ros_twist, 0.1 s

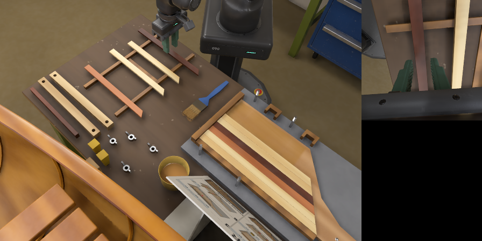R 267 -223 48, 1 1 -100, 81 -58 0, 28. Base. Camera 1040 -97 846, -52 -6 -85, -14 99 2

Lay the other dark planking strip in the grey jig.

twist: {linear: {x: -0.024, y: -0.025, z: -0.021}, angular: {x: 0.00, y: 0.00, z: 0.00}}
gripper: {position: 0.028}
cmd_vel: {linear: {x: 0.000, y: 0.000}, angular: {z: 0.00}}
